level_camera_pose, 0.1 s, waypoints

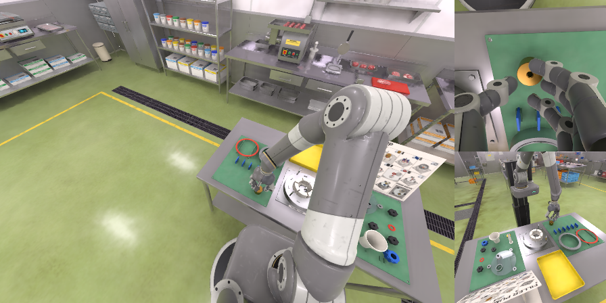R 192 830 376, 0 100 0, -82 0 57, 34, tips 0 -31 175, 30 7 177, 0 26 178, -30 7 177. Base. Camera 910, 0 80 60, 100 0 0
R548707344500600500418500557034t500500500i500500500m500500500r500500500 B500500500

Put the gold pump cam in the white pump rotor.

R548708344500600500418500557025t500503502i500500501m500494501r500500501
